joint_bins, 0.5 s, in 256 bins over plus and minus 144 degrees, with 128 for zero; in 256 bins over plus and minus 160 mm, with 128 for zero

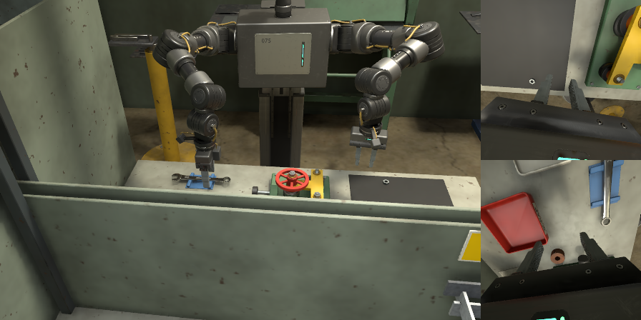R joints 109 18 -126 74 -66 26 59, 628 -240 149, 0 0 -100, -100 6 0, 72. L joints 111 31 -118 96 -72 16 -39, 556 270 160, 0 0 -100, -21 -98 0, 33. Torso joints 730. Camera 1691 -21 1019, -80 -8 -60, -7 100 -4

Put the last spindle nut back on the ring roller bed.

128 128 128 128 128 128 128 167 126 141 124 137 130 120 163 77 127
